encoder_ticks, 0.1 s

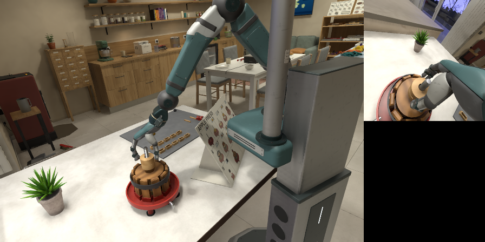R joints -68 30 118 -1 25, 228 501 197, -24 8 -97, 66 74 -11, 67, tips 15 6 124, 24 88 125, 6 88 125. Torso joints 728. Base. Camera -476 643 656, 83 -36 -42, -43 -90 -9
1269,2385,3396,2032,2334,67,15,6,124,24,88,125,6,88,125,728,0,0,2048

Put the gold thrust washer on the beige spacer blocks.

1274,2353,3394,2066,2335,67,15,6,124,24,89,125,6,88,125,728,0,0,2048
